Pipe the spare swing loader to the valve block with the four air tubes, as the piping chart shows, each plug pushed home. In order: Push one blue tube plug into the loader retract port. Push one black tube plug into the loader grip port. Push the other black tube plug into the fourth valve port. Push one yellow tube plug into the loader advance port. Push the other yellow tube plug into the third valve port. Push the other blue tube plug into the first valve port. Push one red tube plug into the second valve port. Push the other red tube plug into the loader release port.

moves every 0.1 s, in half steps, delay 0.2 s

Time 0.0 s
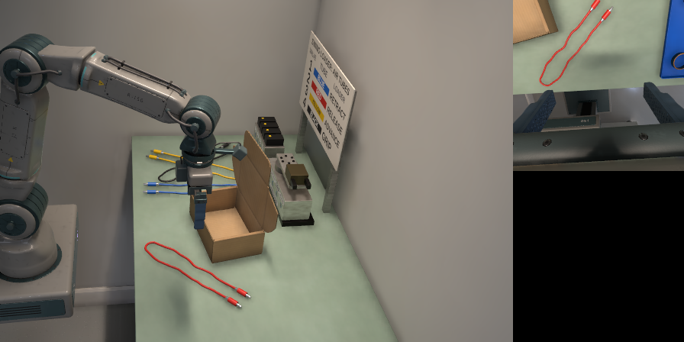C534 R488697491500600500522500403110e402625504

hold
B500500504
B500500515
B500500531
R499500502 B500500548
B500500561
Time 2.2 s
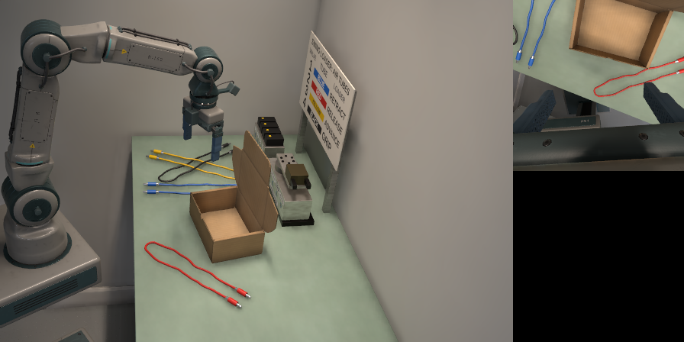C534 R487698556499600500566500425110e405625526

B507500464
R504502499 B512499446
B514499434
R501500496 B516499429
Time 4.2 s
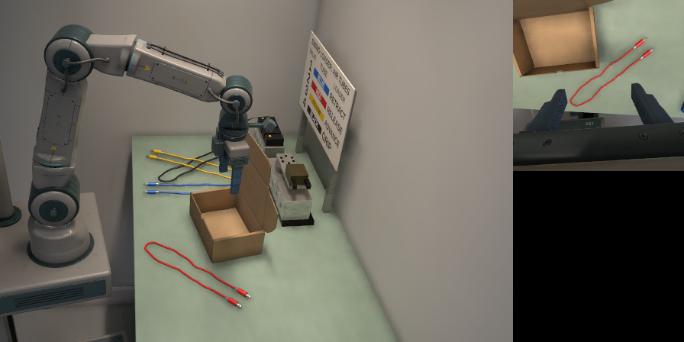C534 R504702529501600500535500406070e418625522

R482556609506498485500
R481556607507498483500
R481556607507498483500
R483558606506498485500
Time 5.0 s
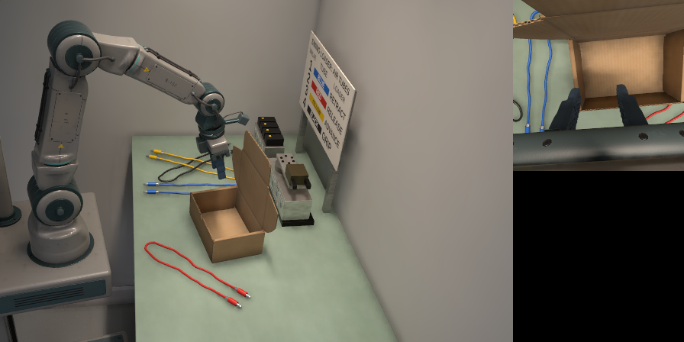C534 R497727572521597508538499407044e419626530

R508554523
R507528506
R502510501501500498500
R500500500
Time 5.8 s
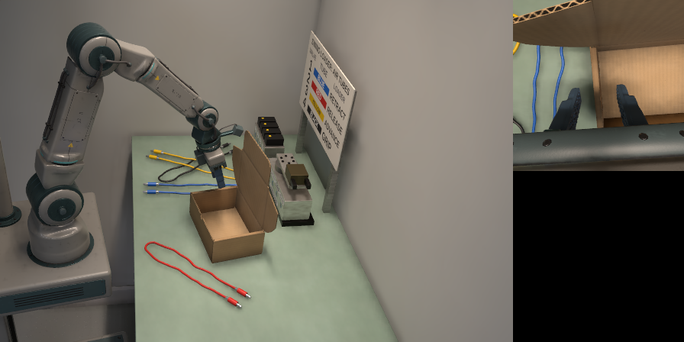C534 R498739579525596510538500407044e426628536

R501540502
R501562504
R501570502
R499560502
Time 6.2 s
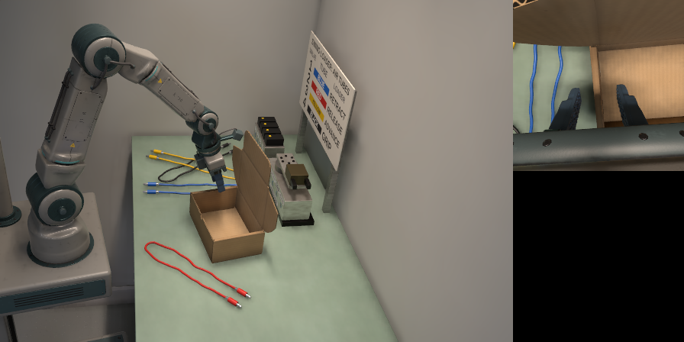C534 R499746579525596510538500407044e430630539

R500542500500502500460
R500520500500502500460
R500506500500500500468
R500500500
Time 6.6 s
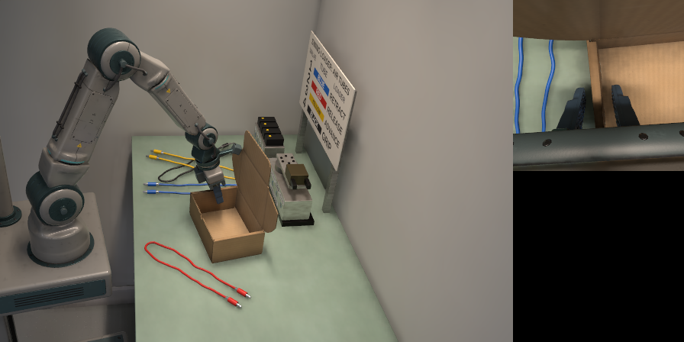C534 R499756580525596509537500407009e435633543

hold
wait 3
R501474498
R506448495
R520428481
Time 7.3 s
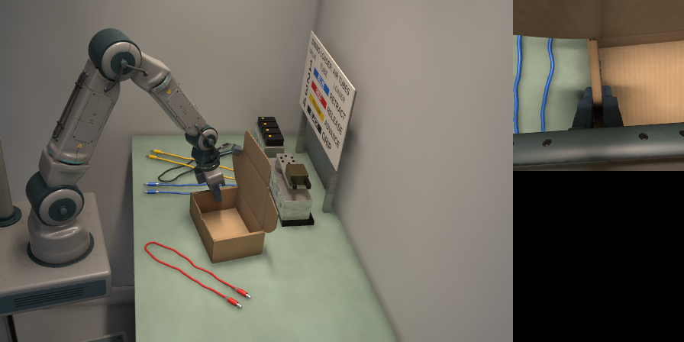C534 R498756580524597509537500407009e435633542

R538430463
R558450446
R570476433
R576494426500500500500
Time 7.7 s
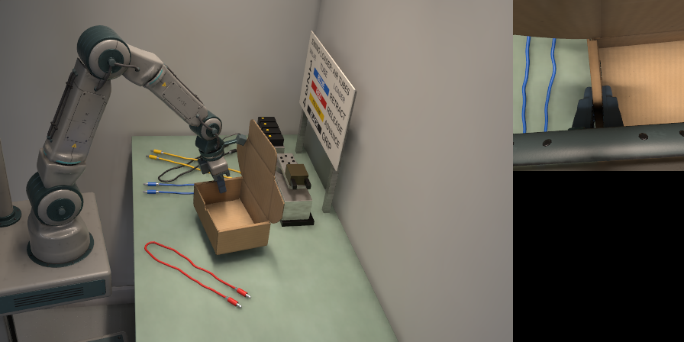C534 R504742575525596510537500407009e431630535

R578498425
R578498427
R576498426
R576498426
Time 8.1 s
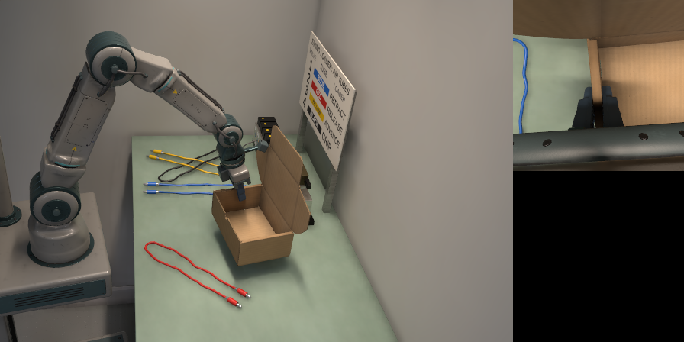C534 R519740560524597510537501407009e439632530

R576496425
R578498427
R576500426
R576504426
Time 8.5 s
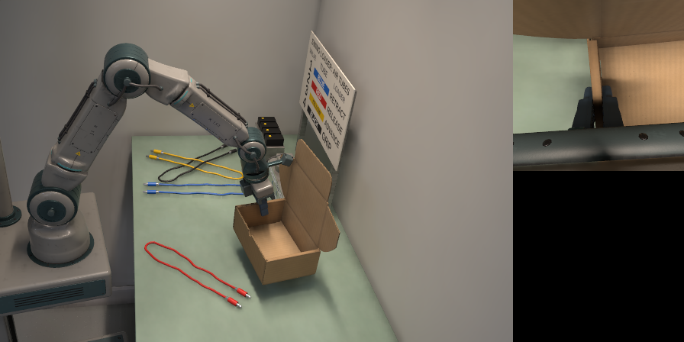C534 R535740545524597510537501407009e449637525

R573514430
R558542444
R540568462
R520568481
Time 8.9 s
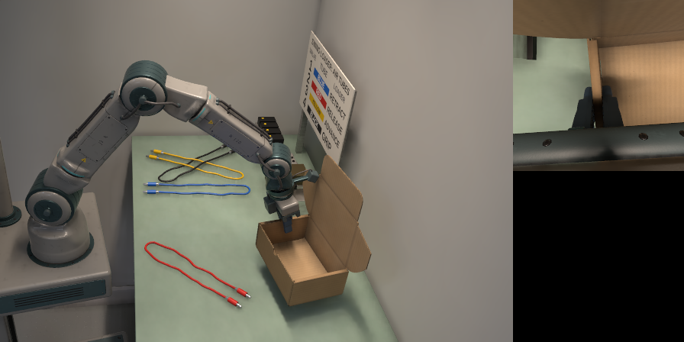C534 R550742530524597510537501407009e461644519

R508550494
R501530498
R498520499
hold
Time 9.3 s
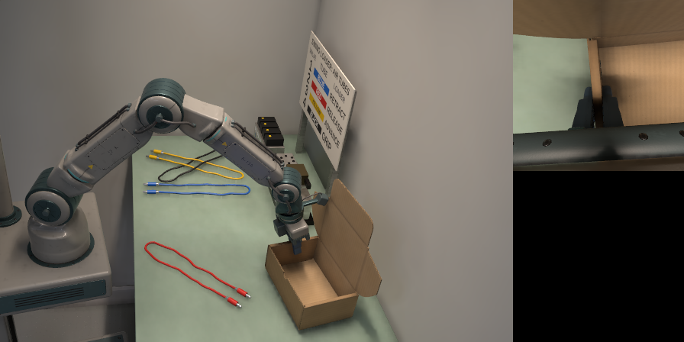C534 R554754527524596510537501407009e467650518

hold
R500504500500498500519
hold
R500502500
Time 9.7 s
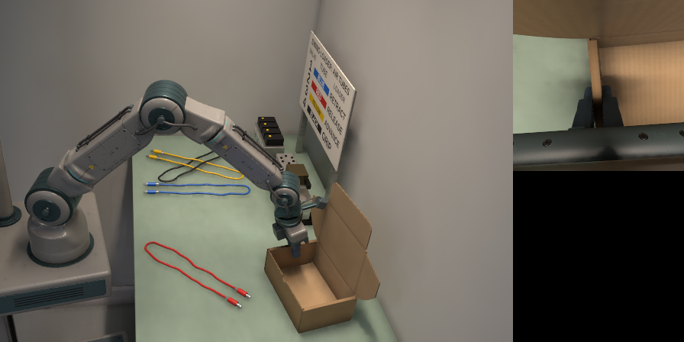C534 R554756527525596510537500407010e467650518

hold
R498494499
R500478500
R500458500
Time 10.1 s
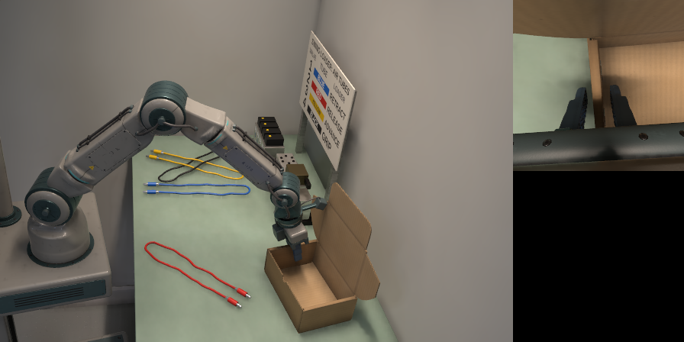C534 R554756527525596510538500408028e467650518

R500440500
R500438500
R500458500
hold
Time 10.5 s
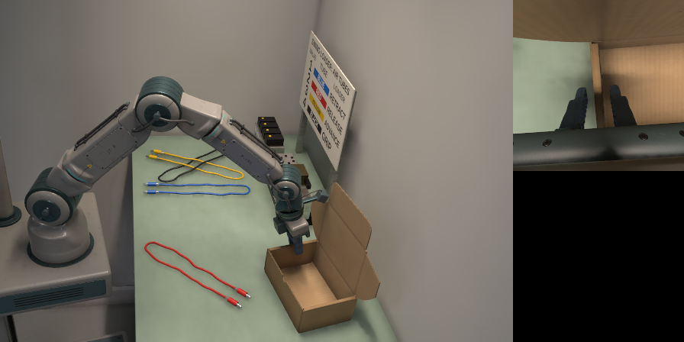C534 R554747527525596510538500408028e463646518

hold
hold
R475498520500498500500
R446498542500492500500
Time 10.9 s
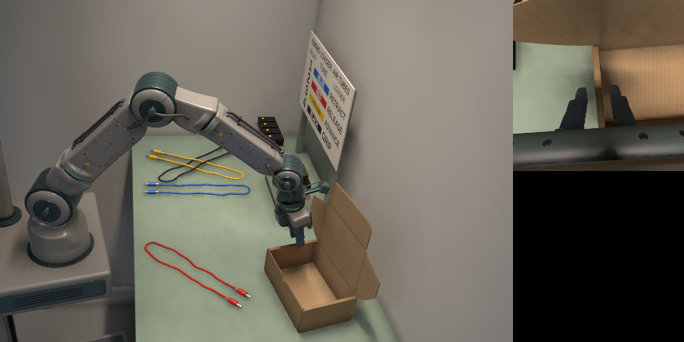C534 R554744527524596510538500408028e462646518

R418496566500474500500
R406498572500454500500
R406498572500442500500
R409498567500440500500
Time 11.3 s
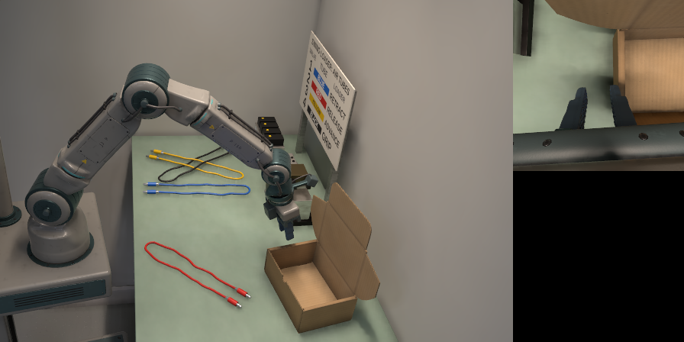C534 R542743536523596513549500413028e453639520

R419498564500440500500
R424500559499438502500
R428498554501438502500
R430498552501438502500
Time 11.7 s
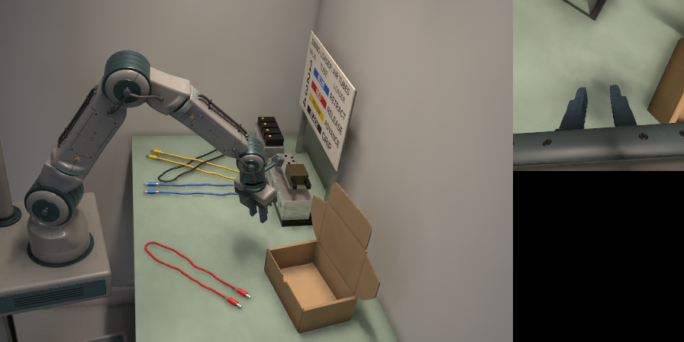C534 R524743550517596521581499441028e445635519

R431498549500440500500
R433500549500440500500
R434500547500440500500
R435498545499440502500
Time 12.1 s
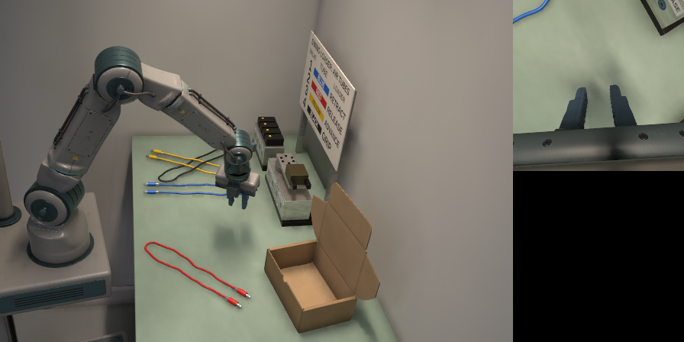C534 R510743560506596526598499481028e442633518

R437498544500440500500
R437498544502438501500
R437498544502438501500
R437498544499440502500
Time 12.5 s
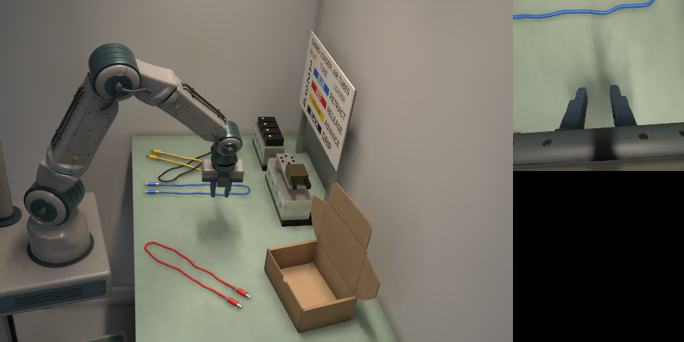C534 R496743570494597526597499524028e440632519

R435500543499440502500
R435500543500440500500
R433498543500440500500
R432498547500440500500
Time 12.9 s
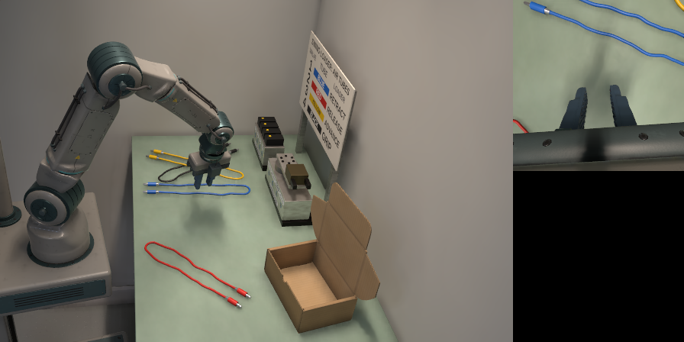C534 R483742579483596521578500563028e441632521

R431498549500440500500
R429500550500440500500
R425500551499440502500
R421502556499438502500
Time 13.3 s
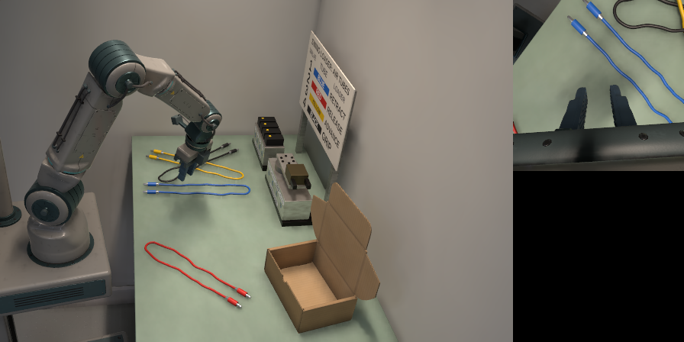C534 R469742588477597512544500590028e442633525

R416516559500440500500
R416534559500444500500
R440546541500458500500
R473546519502476501500
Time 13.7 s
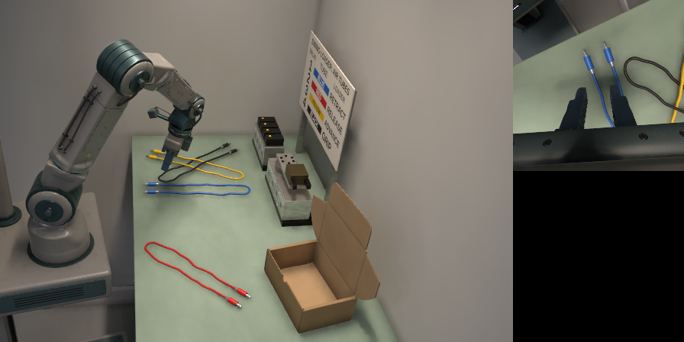C534 R453744599474597500503500600028e446636534

R493530504502490501500
hold
hold
hold
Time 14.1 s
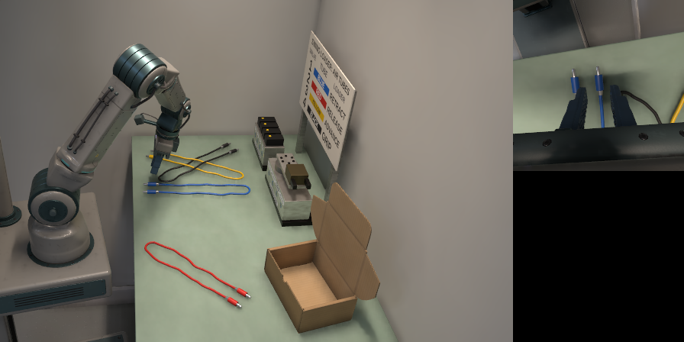C534 R447752603474596496486500599028e451640539

hold
hold
R500510500
R499524498
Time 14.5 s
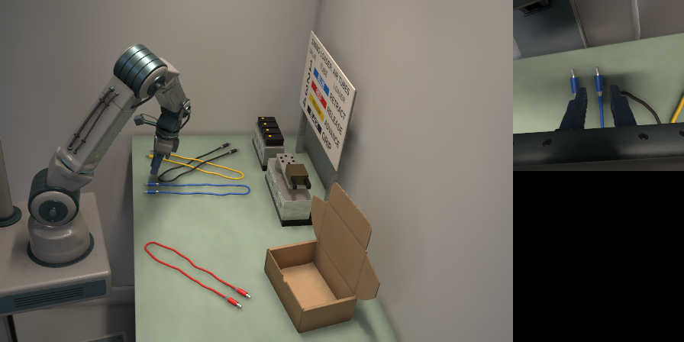C534 R447752604474596496486500599028e451640538

R499538498
R496544499
R498546499
R498544499
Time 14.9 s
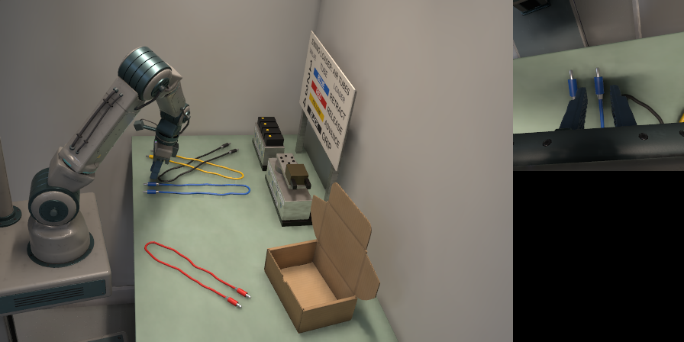C534 R447758603474596496486500599028e454643541

R499536498
R498524499
R500512500500500500500
R502504501500500500472
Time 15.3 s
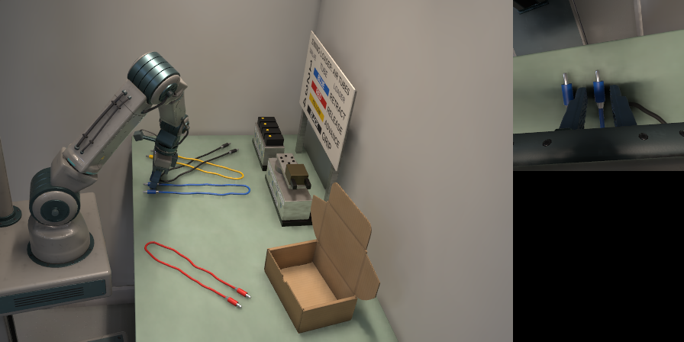C534 R446766603474596496486500599028e457646544

hold
hold
hold
hold
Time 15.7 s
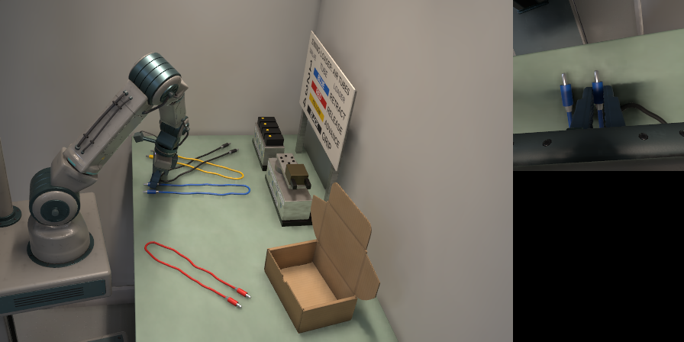C534 R446766603474596496486500599011e458646545

hold
R500470500
R504436501
R521404500
R542396498499504502500
R561418499499524502500
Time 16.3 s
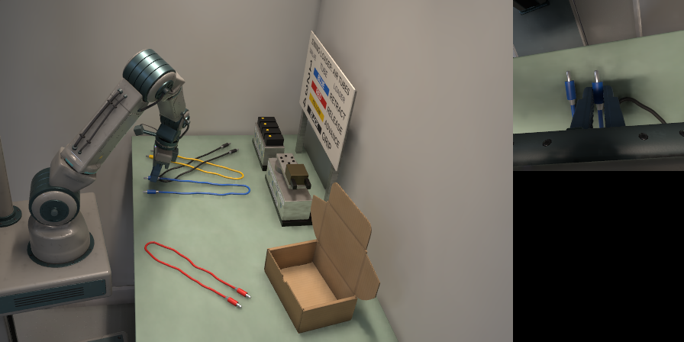C534 R448755603474597497486500599011e453641539

R569452499499546502500
R568482501498558499500
R563494500498560499500
R556500502500560500500
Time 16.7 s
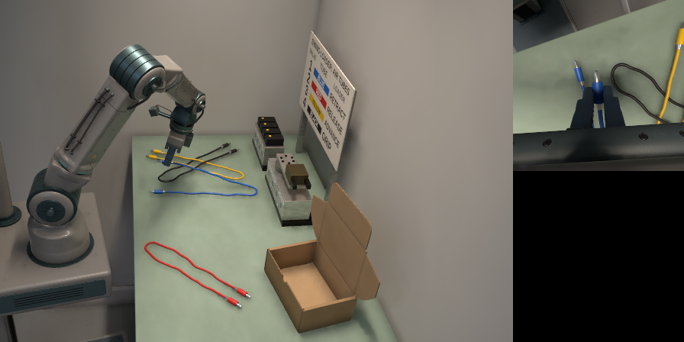C534 R461743603473596503513500599011e450638533

R554500501501560498500
R552502501501560498500
R548500501500560500500
R546500501500560500500
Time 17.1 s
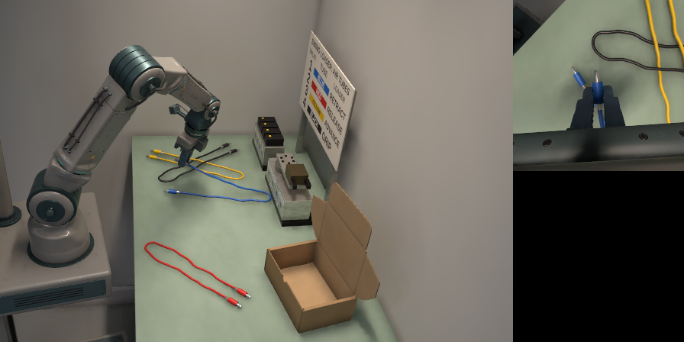C534 R472743604477596514553500585011e449638532

R546502499501560498500
R546502499501560498500
R546502499500560500500
R546500501500560500500
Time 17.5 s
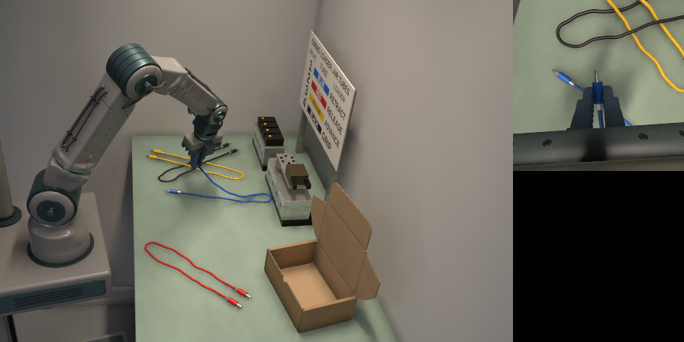C534 R481744604486596522584500555011e448637532

R544500500500560500500
R544500500501560498500
R544502498498560499500
R545502497498560499500
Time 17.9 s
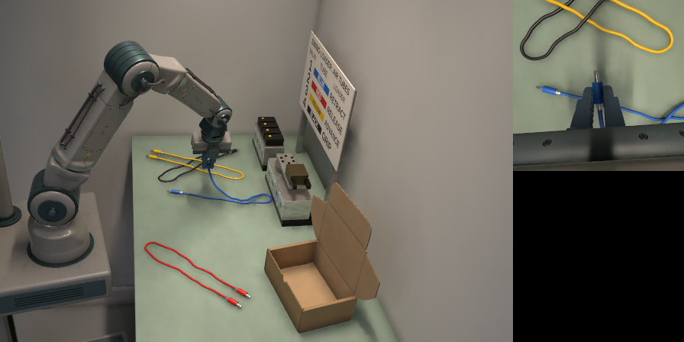C534 R490744604496596526599500515011e446636534

R545500497500560500500
R545500497501560498500
R545500497501560498500
R547502497500560500500
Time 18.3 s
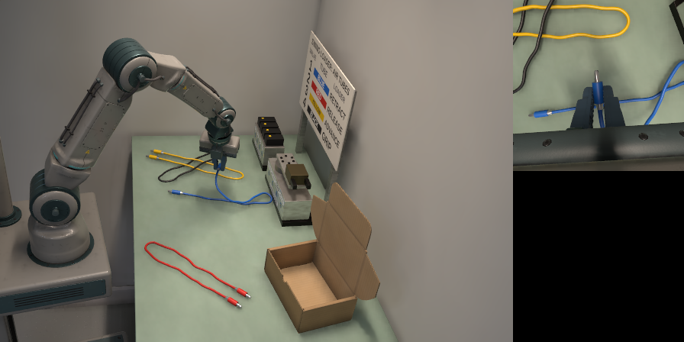C534 R500744603507596525596500472011e444636539

R547504495500560500500
R550506494498560499500
R549506496499560498500
R551510496501560498500
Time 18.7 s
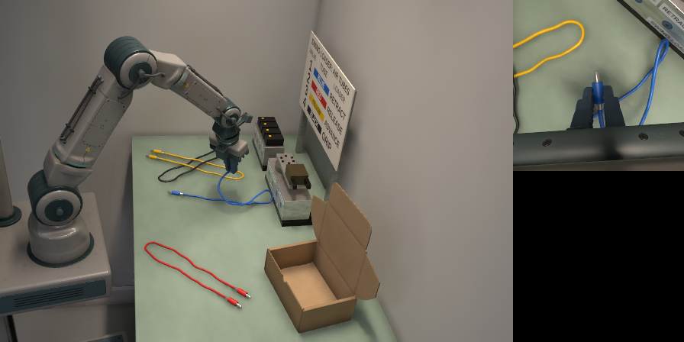C534 R509745602517597520576500435011e444638545

R553516497500560500500
R555526497500560500500
R552536499500558500500
R542538500501544498500
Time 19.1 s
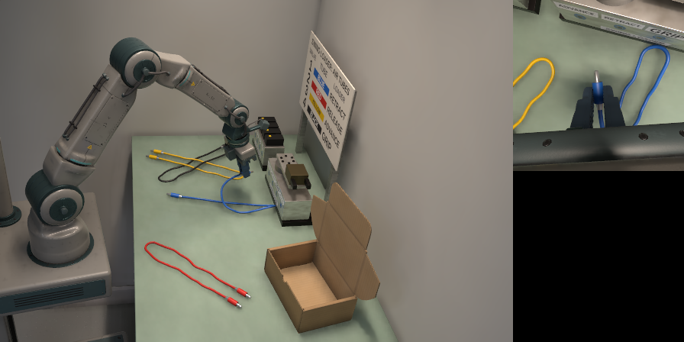C534 R520748602524597511542500409011e446643554

R529532500501528498500
R515520500
R504508499500504500500
hold
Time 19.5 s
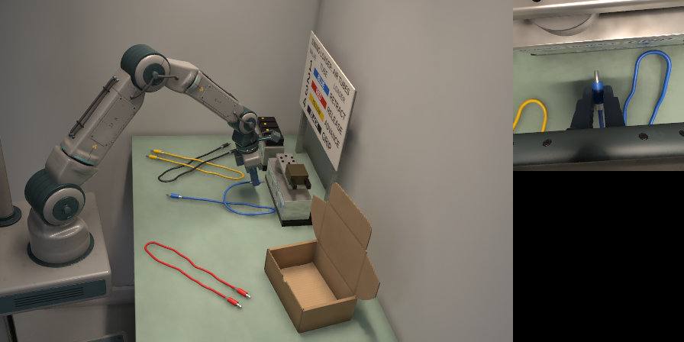C534 R527755602526596505520500402011e450648561

hold
hold
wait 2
R513502504
R525504507
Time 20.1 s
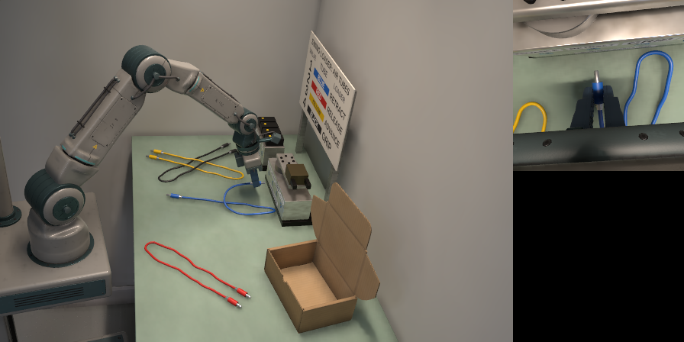C534 R527755602526596505520500402011e450648561

R529506507
R524502505
R520500504
R517500505
